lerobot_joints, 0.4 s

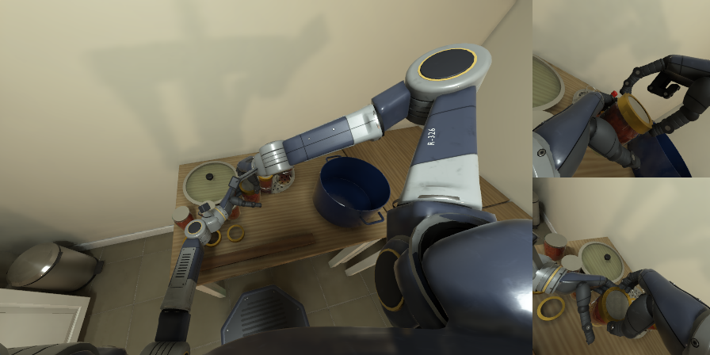R joints 28 107 -117 109 56 -43 77, 473 -46 244, 0 -1 -100, 91 42 -1, 63, tips 14 7 124, 23 85 125, 6 84 125, -10 43 56, -22 42 51. L joints -9 1 -4 81 95 -40 -11, 472 -63 187, 0 -100 -7, -100 0 0, 96, tips 15 12 123, 21 -105 124, 4 -106 125, -13 -107 122, -28 -103 103. Torso joints 690. Base. Camera 107 -19 744, 60 -14 -79, -23 -97 0
{"right_j1.pos": 27.8, "right_j2.pos": 106.8, "right_j3.pos": -116.9, "right_j4.pos": 108.7, "right_j5.pos": 56.4, "right_j6.pos": -42.7, "right_j7.pos": 76.9, "right_grip.pos": 65, "right_thumb_x.pos": 14.2, "right_thumb_y.pos": 7.1, "right_thumb_z.pos": 124.4, "right_index_x.pos": 22.7, "right_index_y.pos": 85.2, "right_index_z.pos": 125.3, "right_middle_x.pos": 5.6, "right_middle_y.pos": 84.5, "right_middle_z.pos": 125.2, "right_ring_x.pos": -9.8, "right_ring_y.pos": 43.2, "right_ring_z.pos": 56.0, "right_little_x.pos": -22.0, "right_little_y.pos": 42.1, "right_little_z.pos": 50.6, "left_j1.pos": -9.5, "left_j2.pos": 0.7, "left_j3.pos": -3.7, "left_j4.pos": 81.3, "left_j5.pos": 94.7, "left_j6.pos": -39.8, "left_j7.pos": -11.1, "left_grip.pos": 100, "left_thumb_x.pos": 14.8, "left_thumb_y.pos": 11.8, "left_thumb_z.pos": 122.7, "left_index_x.pos": 21.5, "left_index_y.pos": -105.4, "left_index_z.pos": 124.1, "left_middle_x.pos": 3.9, "left_middle_y.pos": -106.2, "left_middle_z.pos": 125.2, "left_ring_x.pos": -12.8, "left_ring_y.pos": -106.6, "left_ring_z.pos": 121.6, "left_little_x.pos": -27.9, "left_little_y.pos": -103.1, "left_little_z.pos": 103.0, "t1.pos": 690.2, "forward.pos": 0.0, "left.pos": 0.0, "turn_left.pos": 0.0}

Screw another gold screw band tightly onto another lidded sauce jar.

{"right_j1.pos": 30.7, "right_j2.pos": 107.0, "right_j3.pos": -116.6, "right_j4.pos": 107.0, "right_j5.pos": 62.7, "right_j6.pos": -34.3, "right_j7.pos": 61.2, "right_grip.pos": 50, "right_thumb_x.pos": 16.4, "right_thumb_y.pos": 43.8, "right_thumb_z.pos": 117.5, "right_index_x.pos": 21.0, "right_index_y.pos": 65.0, "right_index_z.pos": 123.1, "right_middle_x.pos": 6.0, "right_middle_y.pos": 69.2, "right_middle_z.pos": 122.0, "right_ring_x.pos": -10.0, "right_ring_y.pos": 42.6, "right_ring_z.pos": 55.8, "right_little_x.pos": -21.7, "right_little_y.pos": 42.1, "right_little_z.pos": 50.5, "left_j1.pos": -9.5, "left_j2.pos": 0.7, "left_j3.pos": -3.8, "left_j4.pos": 81.5, "left_j5.pos": 94.5, "left_j6.pos": -39.8, "left_j7.pos": -11.0, "left_grip.pos": 100, "left_thumb_x.pos": 14.8, "left_thumb_y.pos": 12.8, "left_thumb_z.pos": 122.7, "left_index_x.pos": 21.4, "left_index_y.pos": -105.5, "left_index_z.pos": 124.0, "left_middle_x.pos": 4.0, "left_middle_y.pos": -106.1, "left_middle_z.pos": 125.5, "left_ring_x.pos": -12.7, "left_ring_y.pos": -106.8, "left_ring_z.pos": 121.5, "left_little_x.pos": -28.4, "left_little_y.pos": -104.4, "left_little_z.pos": 101.8, "t1.pos": 689.6, "forward.pos": 0.1, "left.pos": -0.1, "turn_left.pos": 0.0}
